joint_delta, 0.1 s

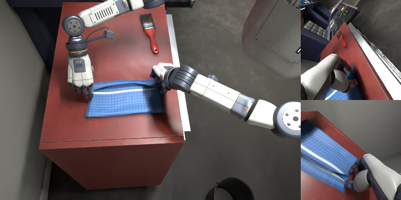R joints 38 53 -27 50 94 -73 -74, 473 -399 24, -1 1 -100, 65 76 0, 11, tips 15 28 124, 15 65 126, 6 43 74, -10 40 66, -22 39 59. L joints 63 -9 -93 72 89 -52 -62, 294 -229 25, 16 -14 -98, 65 76 0, 11, tips 15 -28 125, 15 -65 125, 6 -43 74, -10 -40 66, -22 -40 59. Torso joints 746. Camera 684 1 721, -40 -28 -87, -66 75 6

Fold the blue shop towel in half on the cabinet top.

R506512479509518505507501t500501500i500501500m500500500r500500500l501500500 L505502503506501497505501t500501500i500500500m500500500r500500499l500500500
